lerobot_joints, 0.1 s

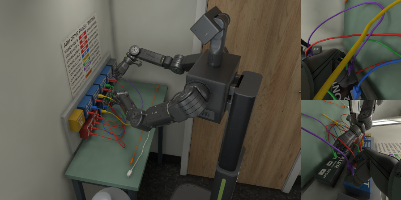R joints 54 20 -24 50 79 -73 -120, 693 -171 1044, 63 19 -75, -28 96 1, 6, tips 15 26 91, 15 51 92, 5 38 52, -9 36 47, -18 35 43. L joints 47 0 -55 53 30 -34 -49, 661 -56 923, 64 16 -75, -20 98 4, 6, tips 15 -26 91, 16 -51 92, 6 -38 52, -9 -36 47, -19 -35 42. Torso joints 855. Base. Camera -176 1048 1975, 37 -71 -60, -89 -46 0
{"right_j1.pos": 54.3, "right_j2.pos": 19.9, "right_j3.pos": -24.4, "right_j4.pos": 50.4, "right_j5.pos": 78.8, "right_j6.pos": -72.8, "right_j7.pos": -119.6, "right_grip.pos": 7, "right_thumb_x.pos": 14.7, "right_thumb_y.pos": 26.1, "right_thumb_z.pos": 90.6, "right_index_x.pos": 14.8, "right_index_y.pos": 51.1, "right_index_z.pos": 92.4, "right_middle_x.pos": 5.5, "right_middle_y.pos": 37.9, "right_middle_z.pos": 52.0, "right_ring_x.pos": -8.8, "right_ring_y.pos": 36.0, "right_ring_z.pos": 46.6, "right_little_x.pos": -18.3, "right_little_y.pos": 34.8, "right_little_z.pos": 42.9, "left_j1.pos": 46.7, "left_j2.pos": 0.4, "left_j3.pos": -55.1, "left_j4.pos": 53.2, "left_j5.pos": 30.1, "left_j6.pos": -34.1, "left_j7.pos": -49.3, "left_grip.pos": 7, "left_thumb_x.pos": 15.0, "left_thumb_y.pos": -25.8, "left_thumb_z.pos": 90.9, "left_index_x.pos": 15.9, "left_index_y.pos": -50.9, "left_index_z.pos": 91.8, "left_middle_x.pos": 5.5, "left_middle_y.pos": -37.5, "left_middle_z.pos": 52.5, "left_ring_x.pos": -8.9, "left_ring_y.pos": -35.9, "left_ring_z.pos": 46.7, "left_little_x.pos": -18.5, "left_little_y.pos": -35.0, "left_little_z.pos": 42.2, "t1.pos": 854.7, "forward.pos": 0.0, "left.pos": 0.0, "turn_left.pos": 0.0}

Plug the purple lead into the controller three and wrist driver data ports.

{"right_j1.pos": 55.6, "right_j2.pos": 19.4, "right_j3.pos": -25.1, "right_j4.pos": 48.8, "right_j5.pos": 78.0, "right_j6.pos": -73.2, "right_j7.pos": -117.8, "right_grip.pos": 0, "right_thumb_x.pos": 15.7, "right_thumb_y.pos": 35.4, "right_thumb_z.pos": 86.5, "right_index_x.pos": 16.6, "right_index_y.pos": 42.0, "right_index_z.pos": 87.5, "right_middle_x.pos": 5.5, "right_middle_y.pos": 38.0, "right_middle_z.pos": 51.9, "right_ring_x.pos": -8.6, "right_ring_y.pos": 36.0, "right_ring_z.pos": 47.0, "right_little_x.pos": -17.9, "right_little_y.pos": 34.8, "right_little_z.pos": 43.0, "left_j1.pos": 45.8, "left_j2.pos": 0.3, "left_j3.pos": -53.8, "left_j4.pos": 53.6, "left_j5.pos": 26.9, "left_j6.pos": -32.8, "left_j7.pos": -46.6, "left_grip.pos": 0, "left_thumb_x.pos": 16.4, "left_thumb_y.pos": -34.2, "left_thumb_z.pos": 86.8, "left_index_x.pos": 16.8, "left_index_y.pos": -43.0, "left_index_z.pos": 87.6, "left_middle_x.pos": 5.5, "left_middle_y.pos": -37.3, "left_middle_z.pos": 52.7, "left_ring_x.pos": -8.6, "left_ring_y.pos": -35.7, "left_ring_z.pos": 46.9, "left_little_x.pos": -17.8, "left_little_y.pos": -34.4, "left_little_z.pos": 43.0, "t1.pos": 854.7, "forward.pos": 0.1, "left.pos": 0.0, "turn_left.pos": 0.0}
